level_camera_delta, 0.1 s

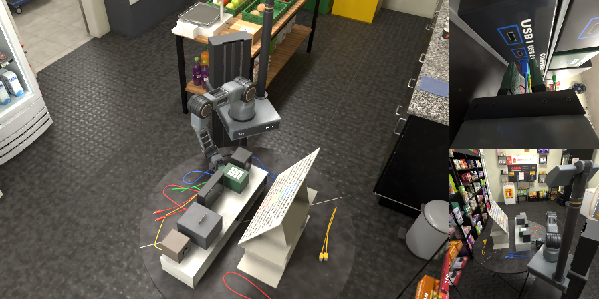R 16 1480 1264, 47 7 -88, 3 -100 -6, 22. Base. Camera 1535, 1 72 70, 100 -1 0

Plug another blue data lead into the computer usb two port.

R498495514513496497504
